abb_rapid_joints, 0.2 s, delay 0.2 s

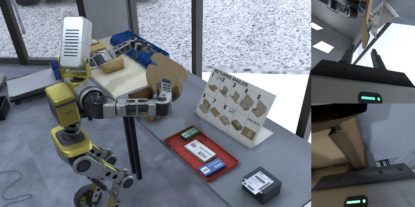R joints 83 32 -94 87 -79 93 -125, 414 -137 825, -35 0 -94, 0 -100 0, 22. L joints 72 33 -45 44 142 -86 124, 596 171 1072, 5 -100 -2, 92 5 -38, 50. Torso joints 344. Base. Camera -350 -1436 1948, 42 71 -57, 83 -55 -7
T_ROB_R: MoveAbsJ [82.8,31.8,-94.1,87.2,-78.9,93.4,-124.7], vmax, fine, tool0;
T_ROB_R: g_MoveTo 21.7;
T_ROB_L: MoveAbsJ [72.0,32.6,-45.3,44.0,142.2,-85.7,123.9], vmax, fine, tool0;
T_ROB_L: g_MoveTo 50.0;
Set_torso [344.3];
Set_base [0.0,0.0,0.0];

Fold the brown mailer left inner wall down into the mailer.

T_ROB_R: MoveAbsJ [85.9,37.6,-95.6,102.3,-88.1,86.0,-115.5], vmax, fine, tool0;
T_ROB_R: g_MoveTo 11.3;
T_ROB_L: MoveAbsJ [72.8,25.9,-46.0,41.8,140.9,-84.1,124.3], vmax, fine, tool0;
T_ROB_L: g_MoveTo 12.0;
Set_torso [345.9];
